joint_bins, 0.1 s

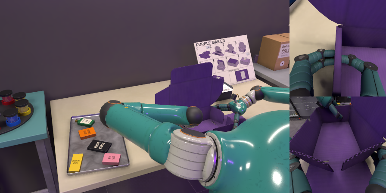R joints 76 67 -59 85 143 -60 2, 526 -122 38, -11 88 -47, 99 13 0, 126, tips 0 -96 131, 12 91 136, -12 89 136. L joints 98 53 -82 126 -146 92 18, 528 108 27, 67 8 -74, 15 -99 3, 5, tips 0 9 127, 12 -13 129, -12 -13 129. Torso joints 380. Base. Camera -347 453 713, 85 -21 -48, -25 -97 -1

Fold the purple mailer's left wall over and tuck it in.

128 128 128 128 128 128 128 255 128 129 127 128 128 128 128 128 128 128 128 128 128 128 128 128 0 128 128 128 128 128 128 128 128 128 128 128 128 128
